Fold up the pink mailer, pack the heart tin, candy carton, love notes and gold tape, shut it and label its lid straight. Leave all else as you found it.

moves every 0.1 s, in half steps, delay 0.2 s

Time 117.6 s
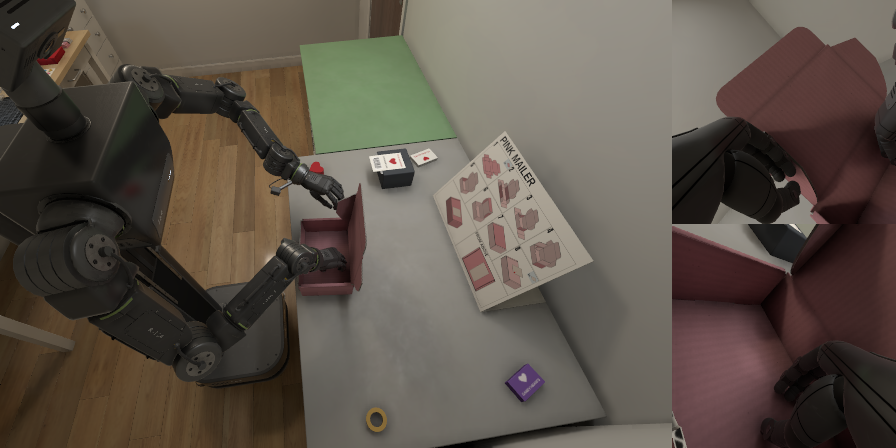C557 R489714354501600500586499552026t513521604i518559606m504561606r489561602l477563592e419675286 L491682389543588480420547536005t514466601i518450603m504446604r490443603l477440592e411645465

Rt500491501 L524402472495478485500t499512503i500493502m500497501r500499500l500499500
Ri501507500 L539396444494476480500t500512502i500492501m500494501r500495499l500496500
Ri501508500 L546396435493474477500t500503500i500499500m500499500r500500499l500501500
Rt500491501 L553402436495476481500t500507500i500494500m500494500r500494500l500495500e582528430
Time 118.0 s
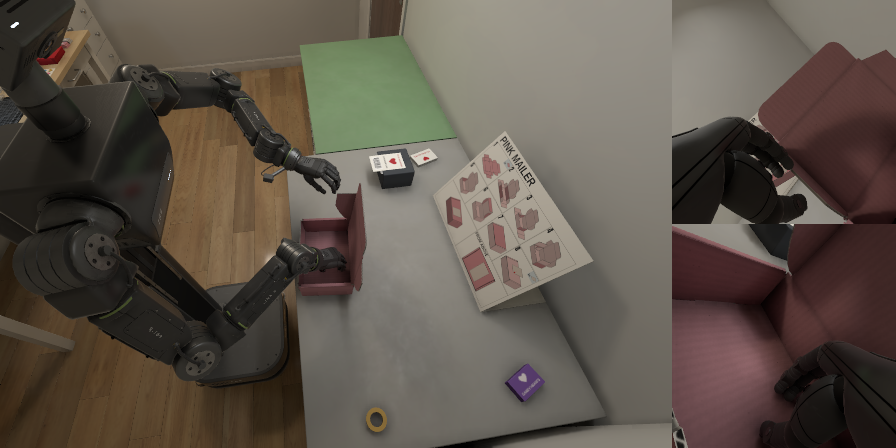C557 R489714354501600500586499551028t513519604i517560606m504560606r489561602l477563592e419675286 L491668391549585483419552528026t513479604i517441605m504440605r490439603l477437592e409640469

Rm499501500 L559416445497478486500t500511500i500490500m500490500r500490500l500490500e585516430
Ri500503500 L568454461499484497500i500490500m500490500e573502441
L571496480500492507500t500501500i500500499m500500499r500501500l501500500
Rt500491501i500501501 L547532491t500501500i500499500m500499500r500499500l501500500
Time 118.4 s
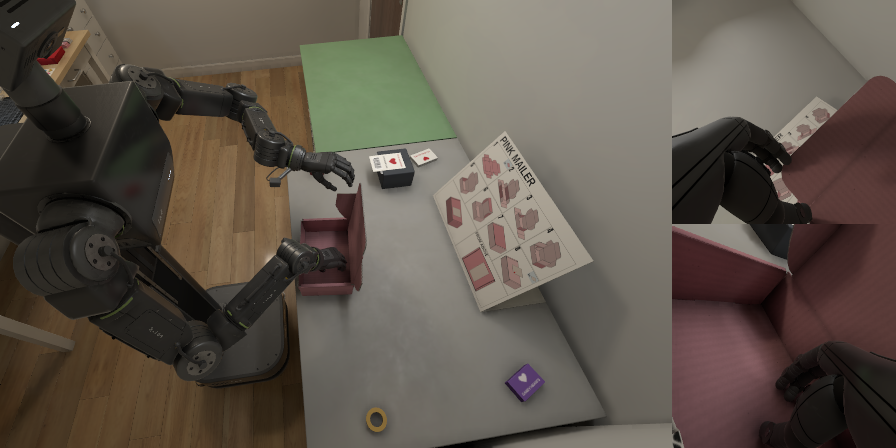C557 R489714354501600500586500552031t513518604i518564605m504560605r489561602l477563592e419675286 L500653382559580488422560515044t513489605i518432606m504432606r490431602l476429592e422645459

L517552499t500496500i500501500m500502500r500502500l500502500
Rt500490501i500500501 L482544499499500497500t500499500i500501500m500502500r500504500l500504500
Rm500502500 L462522498500500493500t500492500i500505500r500507500l500507500
Ri500499500m500501500 L449506495499500490500t500499500i500501500r500501500l500501500
